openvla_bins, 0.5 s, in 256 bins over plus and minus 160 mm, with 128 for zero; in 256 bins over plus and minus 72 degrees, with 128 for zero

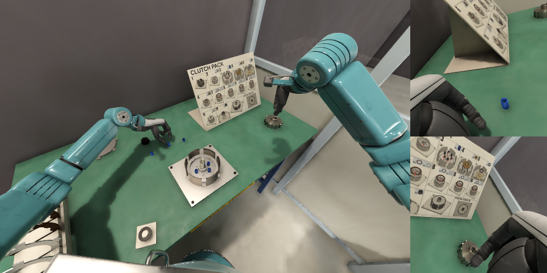R 238 -94 489, 2 64 76, 27 -74 62, 9, tips 15 30 125, 15 63 126, 6 44 74. L -174 11 671, 35 75 56, -43 66 -62, 10, tips 15 -29 125, 15 -65 125, 7 -44 74. Base. Camera 545, 0 -68 -74

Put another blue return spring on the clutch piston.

128 128 128 128 128 128 23 128 128 128 128 128 128 128 128 128 129 130 126 143 105 149 28 128 128 128 128 128 128 128 128 128 128 128 128
